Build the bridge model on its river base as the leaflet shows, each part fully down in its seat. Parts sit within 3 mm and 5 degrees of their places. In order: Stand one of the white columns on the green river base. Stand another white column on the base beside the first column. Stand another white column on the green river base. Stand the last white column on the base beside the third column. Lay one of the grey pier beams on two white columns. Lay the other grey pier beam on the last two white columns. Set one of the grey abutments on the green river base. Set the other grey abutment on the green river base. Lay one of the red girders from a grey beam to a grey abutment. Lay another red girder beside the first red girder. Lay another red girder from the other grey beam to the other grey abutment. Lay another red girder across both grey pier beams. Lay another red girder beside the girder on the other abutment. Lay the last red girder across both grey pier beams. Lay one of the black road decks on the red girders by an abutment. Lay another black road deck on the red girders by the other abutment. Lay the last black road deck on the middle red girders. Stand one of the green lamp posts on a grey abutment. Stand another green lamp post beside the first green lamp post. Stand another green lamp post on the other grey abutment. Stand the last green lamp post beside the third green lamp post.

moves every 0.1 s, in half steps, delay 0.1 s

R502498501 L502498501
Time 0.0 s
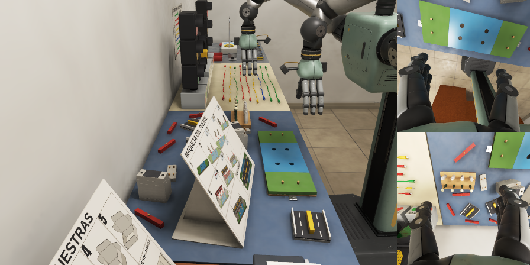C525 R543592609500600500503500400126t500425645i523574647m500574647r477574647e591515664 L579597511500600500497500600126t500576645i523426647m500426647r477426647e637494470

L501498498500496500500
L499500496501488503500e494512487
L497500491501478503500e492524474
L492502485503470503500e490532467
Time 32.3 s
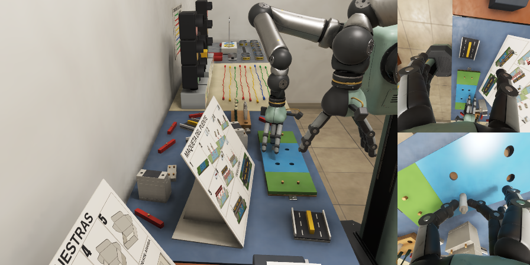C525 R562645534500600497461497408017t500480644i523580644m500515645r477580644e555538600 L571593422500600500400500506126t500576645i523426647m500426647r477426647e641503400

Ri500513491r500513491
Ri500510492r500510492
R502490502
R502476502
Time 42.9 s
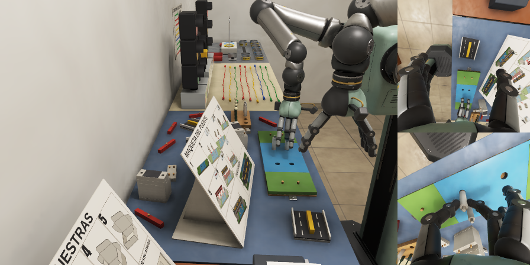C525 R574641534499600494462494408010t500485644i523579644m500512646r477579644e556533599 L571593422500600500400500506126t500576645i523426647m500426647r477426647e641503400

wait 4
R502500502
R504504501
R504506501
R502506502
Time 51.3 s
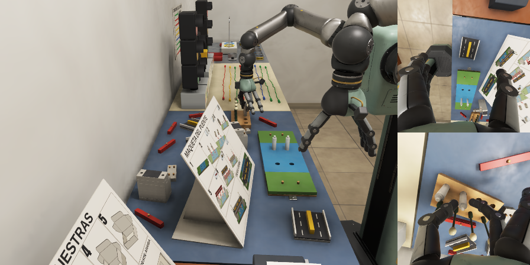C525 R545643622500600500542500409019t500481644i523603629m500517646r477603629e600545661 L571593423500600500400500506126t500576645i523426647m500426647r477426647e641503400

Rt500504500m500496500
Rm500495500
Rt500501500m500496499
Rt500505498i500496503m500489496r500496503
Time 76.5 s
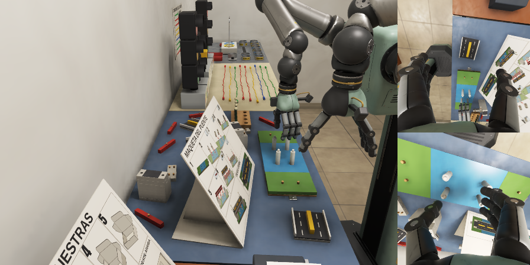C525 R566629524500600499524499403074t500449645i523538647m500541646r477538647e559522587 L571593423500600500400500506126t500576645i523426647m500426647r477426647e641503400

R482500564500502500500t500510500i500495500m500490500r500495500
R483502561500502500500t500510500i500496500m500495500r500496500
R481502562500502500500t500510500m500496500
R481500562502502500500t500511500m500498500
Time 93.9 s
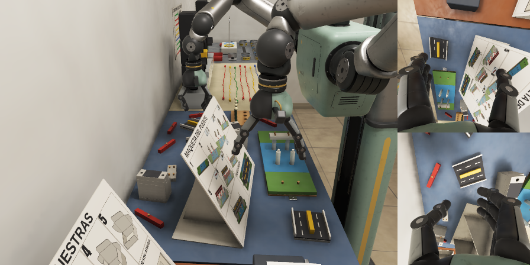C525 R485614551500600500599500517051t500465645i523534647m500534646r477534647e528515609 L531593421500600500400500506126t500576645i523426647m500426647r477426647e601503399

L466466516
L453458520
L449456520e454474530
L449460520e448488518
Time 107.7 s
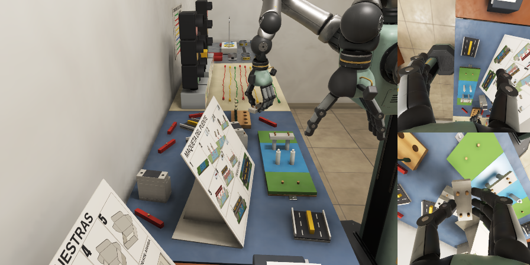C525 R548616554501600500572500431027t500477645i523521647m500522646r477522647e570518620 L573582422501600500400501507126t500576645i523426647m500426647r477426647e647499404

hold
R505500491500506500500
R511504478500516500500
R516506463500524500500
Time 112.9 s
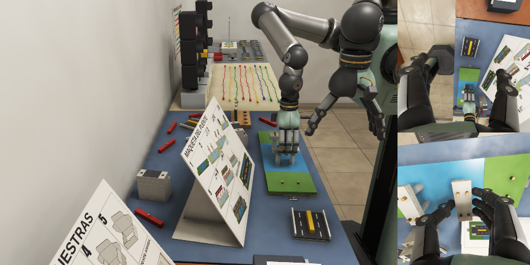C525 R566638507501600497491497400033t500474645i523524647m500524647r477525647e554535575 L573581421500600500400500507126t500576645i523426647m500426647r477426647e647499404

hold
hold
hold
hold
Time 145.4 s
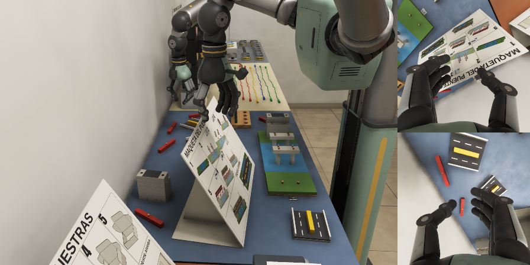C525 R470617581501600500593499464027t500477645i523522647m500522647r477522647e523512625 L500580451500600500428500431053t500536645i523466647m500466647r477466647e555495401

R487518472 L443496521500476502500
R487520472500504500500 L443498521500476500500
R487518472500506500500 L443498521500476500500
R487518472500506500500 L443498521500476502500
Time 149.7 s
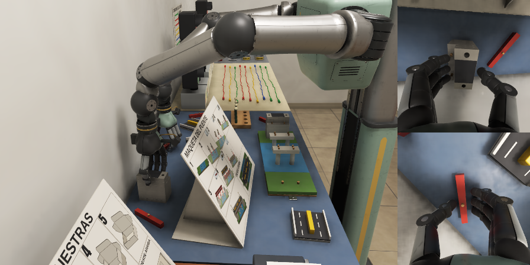C525 R455655553501600500587499450027t500477645i523522647m500522647r477522647e508543590 L453636467500600500476500403053t500536645i523466646m500466647r477466647e514530439

R502502502
hold
Rr500499500
Rt500501501i500498500m500498500r500497500 Lt500498500i500502500m500502500r500502500
Rt500504501i500494500m500494500r500494500 Lt500495500i500505500m500505500r500505500
hold
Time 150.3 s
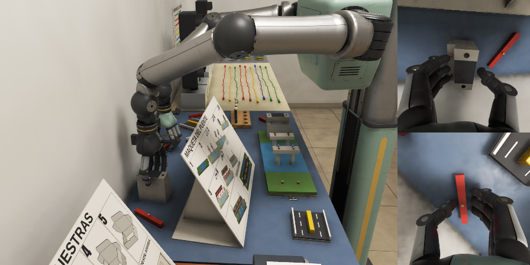C525 R455655553501600500587499451027t500477645i523522647m500522647r477522647e508544590 L453637467500600500476500403052t500536645i523466647m500466647r477466647e514530439

Rt500505500i500494500m500494500r500494500 Lt500495500i500505500m500505500r500505500
Rt500506500i500494500m500494500r500494500 Lt500495500i500505500m500505500r500505500
Rt500506500i500494500m500494500r500494500 Lt500495500i500505500m500505500r500501500
Rt500506500i500494500m500494500r500494500 Lt500495500i500499500m500505500r500499500
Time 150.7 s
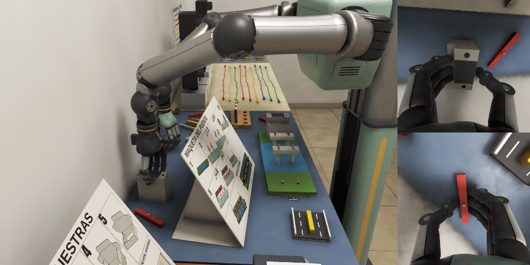C525 R455655553501600500587499450017t500480645i523515647m500515647r477515647e508543590 L453637468500600500476500403042t500531645i523471647m500472647r477471647e514530439

Rt500506500i500494500m500494500r500494500 Lt500500499i500499500m500505500r500499500
Rt500502499i500494499m500497499r500494499 Lt500501500m500505500
Rt500510496i500496498m500496498r500496498 Lt500495498i500504499m500502499r500503499
Rt500518492i500493496m500492496r500493496 Lt500485496i500508498m500506498r500508498
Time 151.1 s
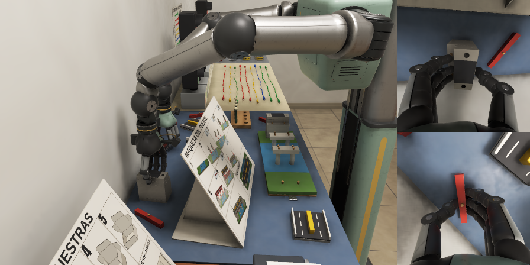C525 R455655553501600500587500450011t500482646i523510648m500511648r477510648e508543590 L453637467500600500476500403038t500530645i523470647m500475647r477470647e514530439

Rt500524488i500490495m500490495r500490495 Lt500477493i500512497m500510497r500512497
Rt500523489 Lt500477492i500513497m500511497
Rm500489496 Lt500478493
Rt500521490 Li500509498m500514496r500510498
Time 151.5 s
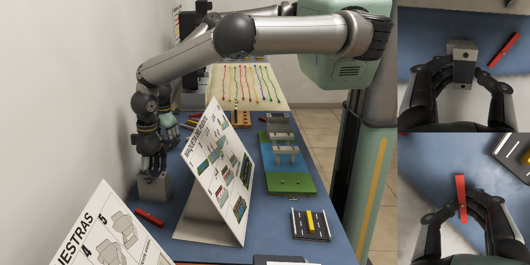C525 R455655553501600500587499450008t500484645i523510647m500510646r477510647e508544590 L453637467500600500476500403034t500526644i523474646m500475647r477474646e514530439

hold
hold
R504498501 L502494502
R504492501 L502490502
R504486501 L502484500
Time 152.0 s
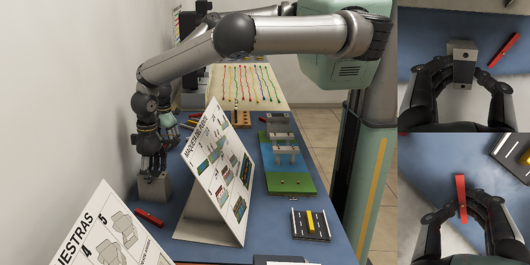C525 R455655553501600500587499450008t500484645i523510647m500510647r477510647e508544590 L453636467500600500476500403034t500526644i523474646m500475647r477475646e514530439

R502478500 L504476499
R504472499 L504468501
R504468501 L504462501
R507472503 L504462501
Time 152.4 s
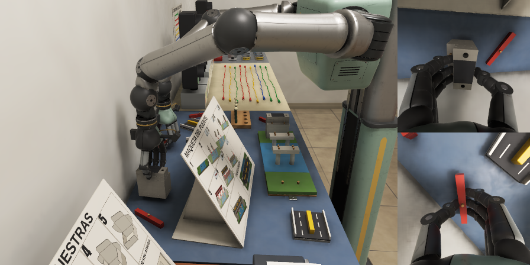C525 R455650553501600500587499450008t500484645i523510647m500510647r477510647e507541591 L453632467500600500476500403034t500526644i523474646m500475647r477475646e515528438

R511478504 L506462501
R515478506 L510452500
R517472505 L510438500
R519468507 L511434502
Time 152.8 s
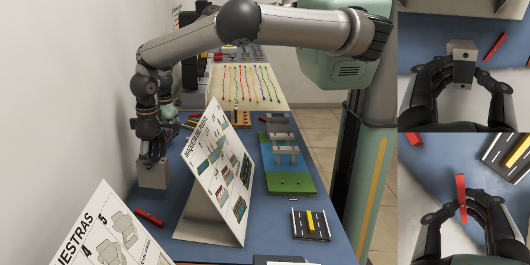C525 R457645554501600500587499450008t500484645i523510647m500510647r477510647e508537594 L454622467500600500476500403034t500526644i523474646m500475647r477475646e516522436

R519468507 L511434502
R519470507 L510434500
R521470507 L510434498
R521472507500498500500 L510434500
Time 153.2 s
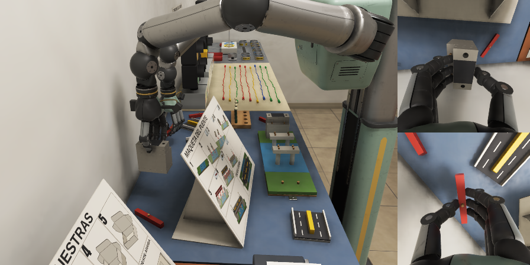C525 R461639555501600500587499450008t500484645i523510647m500510647r477510647e509532600 L455608467500600500476500403034t500526644i523474646m500475647r477475646e519515434

R521472507500496500500 L511434502
R526474508500494500500 L510434500
R528476508500492500500 L512434500e514458510
R528476510500490500500 L514434500e519450515
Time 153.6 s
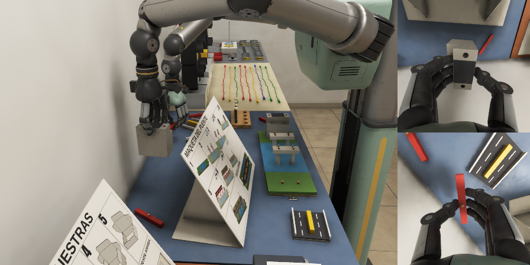C525 R465633557501600500589499454008t500484645i523510647m500510647r477510647e511528605 L457594467500600500476500403034t500526644i523474646m500475647r477475646e522507433

R528476510500490500500 L514432502e517456516
R528476510500492500500 L514432502e515462516
R528478510500492498500 L512434502e517456520
R528478510500490498500 L512436500e519458519
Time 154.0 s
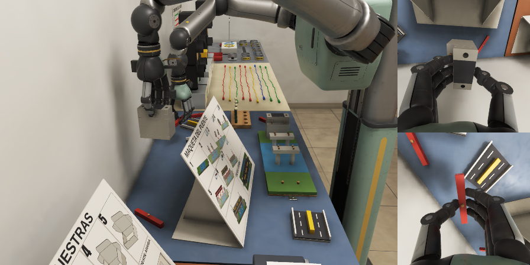C525 R471628559501600500592499460008t500484645i523510647m500510647r477510647e513524610 L460580468500600500476500403034t500526644i523474646m500475647r477475646e526497435

R530478507500490500500t500521491i500489495m500488495r500489495 L514436500e517466518
R530478509500490500500 L516438499e521462519
R528478510500492500500 L520440501e523462517
R528478510500492500500 L531452501500498500500e523472503
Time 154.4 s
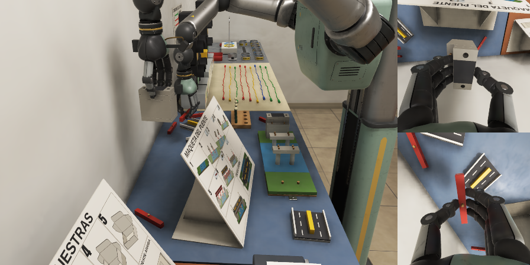C525 R478623561501600500595499467008t500484645i523510647m500510647r477510647e516520616 L463565468500600500476500403034t500526644i523474646m500475647r477475646e533485438

R528476508500490500500 L543468501500496500500e524480486
R528476508500490500500 L555482499500496500500e531478477
R528478508500490500500 L561492503500496500500e534480472
R528478510500492500500e512482512 L565496504500496500500e531488467
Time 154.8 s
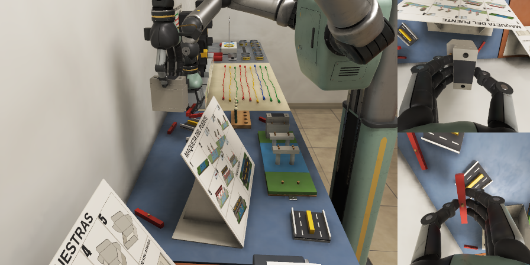C525 R483618563500600500597500475008t500484645i523510647m500510647r477510647e519517621 L473561468499600500479500402034t500526644i523474646m500475647r477475646e541480432

R528478510500492500500 L567496504500496498500e527494465
R526480508500492500500 L565496504502494498500e525498466
R521484505500494500500 L565498504502494500500e525500466
R515488504500494500500 L565498504500496500500e525500468
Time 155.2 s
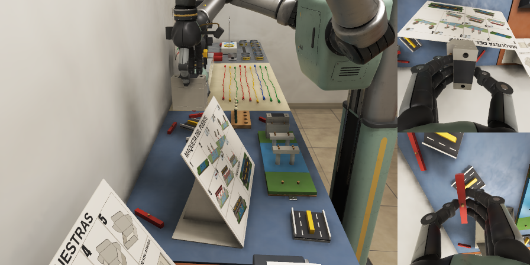C525 R488615565500600500598500480008t500484645i523510647m500510647r477510647e521514623 L486561469500600500483500402034t500526644i523474646m500475647r477475646e546479425

R511492502 L565498504500496498500e524502472
L567496504500494498500e524502474
R504496501 L565496504e526502472
L565496504500496500500e526502474
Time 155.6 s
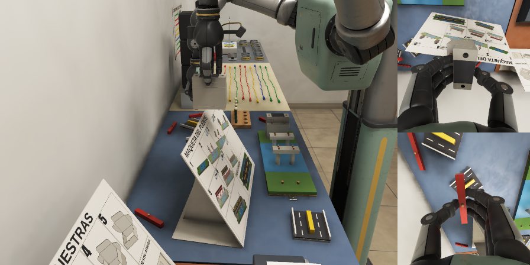C525 R489613565500600500598500482008t500484645i523510647m500510647r477510647e522513625 L502561470499600500486500401034t500526644i523474646m500475647r477475646e554479416

L565498504500496498500e524504474
L557498503502496498500e519504479
L549498502502496500500e518504483
L536498500
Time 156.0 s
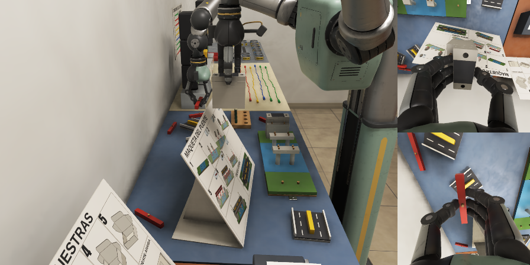C525 R490613565500600500598500482008t500484645i523510647m500510647r477510647e522513625 L513561471500600500489500401034t500526644i523474646m500475647r477475646e559480412

L524496500500498498500
L512496502
hold
hold
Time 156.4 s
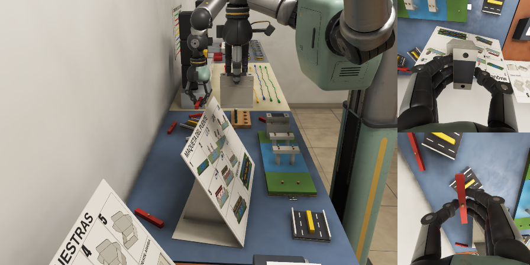C525 R489613565500600500598500482008t500484645i523510647m500510647r477510647e522513625 L517561471500600500491500400034t500526644i523474646m500475647r477475646e561480410

hold
Lt500481494m500515495r500511497
hold
L504498499
R502498500
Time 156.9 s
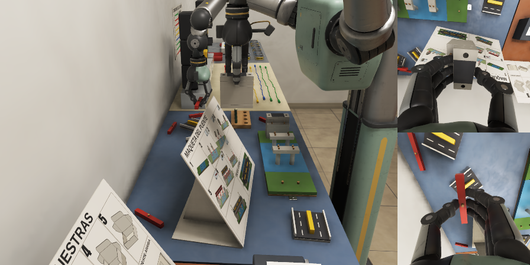C525 R489613565500600500598500482008t500484645i523510647m500510647r477510647e522513625 L517561471500600500491500400034t500527645i523474646m500475646r477475646e561480410

hold
hold
hold
B496500500
B486500500
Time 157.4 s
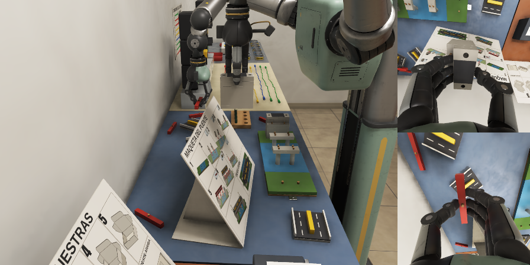C525 R489613565500600500598500482008t500484645i523510647m500510647r477510647e522513624 L517562470501600500491500400034t500527645i523475646m500475646r477475646e561481410

L506496501500500502500 B471500500
B458500500
R514492500 B449500500
B443500500
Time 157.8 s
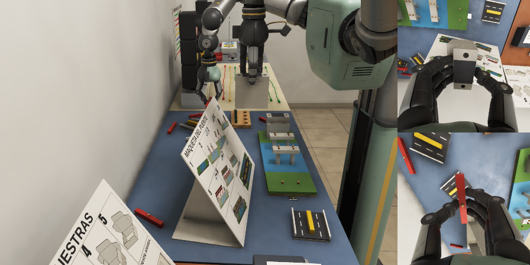C525 R503613565501600500598499482008t500484645i523510647m500510647r477510647e534513625 L531562471500600500491500400034t500527645i523475646m500475646r477475646e573481410

B444500500
B449500500
B459500500
B473500500
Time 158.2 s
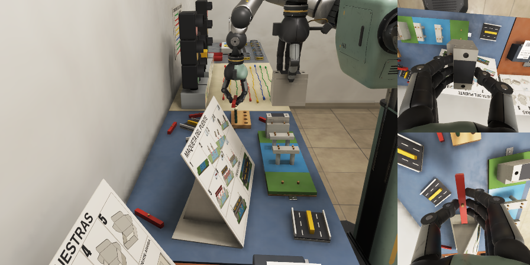C525 R528613566500600500598500482008t500484645i523510647m500510647r477510647e558513625 L556561472500600500490500400034t500527645i523475646m500475646r477475646e596481411

B488500500
hold
hold
Rt500520491m500487494
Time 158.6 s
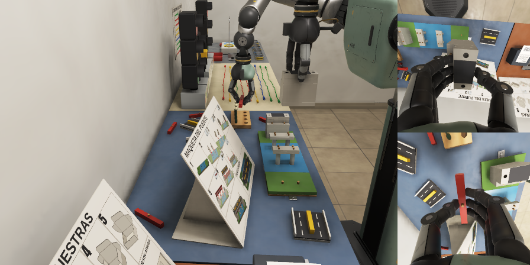C525 R532614566500600500598500482008t500484645i523510647m500510647r477510647e565513625 L559562472500600500490500400034t500527645i523475646m500475646r477475646e603481411

hold
hold
hold
hold
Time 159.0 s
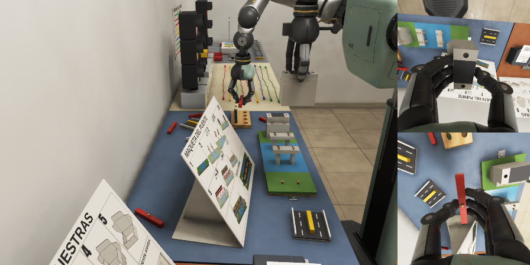C525 R533613566500600500598500482008t500484645i523510646m500510647r477510646e565513626 L560561472500600500491500400034t500527645i523475646m500475646r477475646e604481411

L498498500
hold
hold
hold
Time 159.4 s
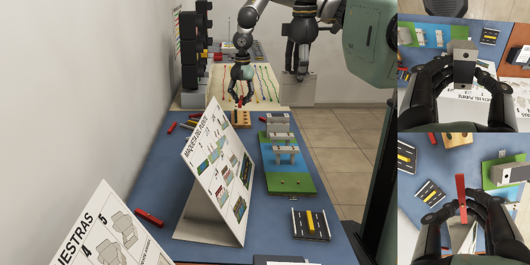C525 R532614566501600500598499482008t500484645i523510646m500510647r477510646e565513626 L559562472500600500490500400034t500527645i523475646m500475646r477475646e604481411

hold
L502508502
L502522502
L504540501
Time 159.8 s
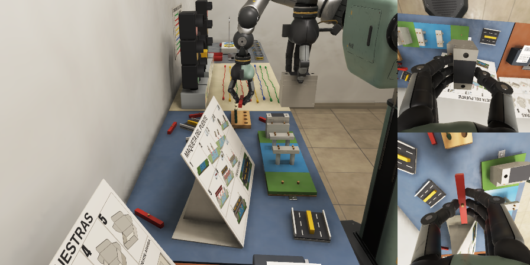C525 R532613566500600500598500482008t500484645i523510646m500510647r477510646e565513626 L560563472500600500491500400034t500527645i523475646m500475646r477475646e603481411

L505552503
L507560505
L507562503e474522500
L507562503e474522500
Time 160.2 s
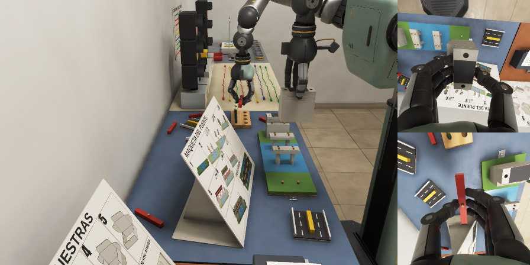C525 R532613566500600500598500482008t500484645i523510646m500510647r477510646e565513626 L560576472500600500491500400034t500527645i523475646m500475646r477475646e598486410

L507560503e472524500
L505558503e470526503
L505560503e470528503
L507560503e468528505
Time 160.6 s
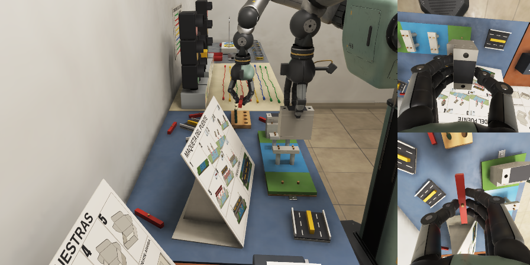C525 R532613566500600500598500482008t500484645i523510646m500510647r477510646e565513626 L561590473500600500491500400034t500527645i523475646m500475646r477475646e592491410

L505558503502500502500e468530505
L505560503e465546499
L507562503e463556498
L505560503e468548503
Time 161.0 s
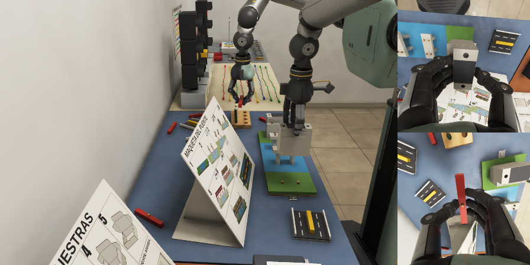C525 R532613566500600500598500482008t500484645i523510646m500510647r477510646e565513626 L562604474500600501491501400034t500527645i523475646m500475646r477475646e585498410

L505560503e471540509
L505560503e471544509
L505558503e474558500
L504552501e480556499
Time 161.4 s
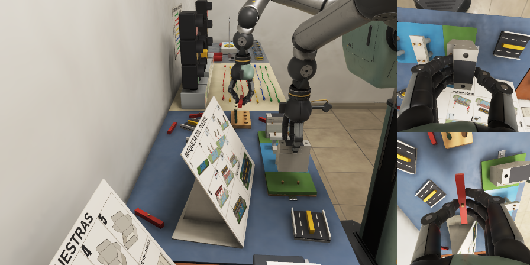C525 R532613566500600500598500482008t500484645i523510646m500510647r477510646e565513626 L562618474500600501491501400034t500527645i523475646m500475646r477475646e578509411

L502544500e484540502
L502530500e490524504
L504520499e494516503
L502508502500498500500e496508503
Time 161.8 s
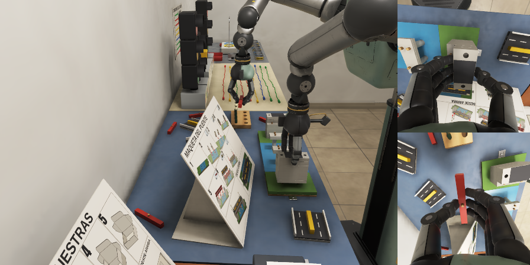C525 R532614566500600500598500482008t500484645i523510646m500510647r477510646e565513626 L562628474500600501491501400034t500527645i523475646m500475646r477475646e574518412

L502500502e496502503
Le498500500
hold
hold
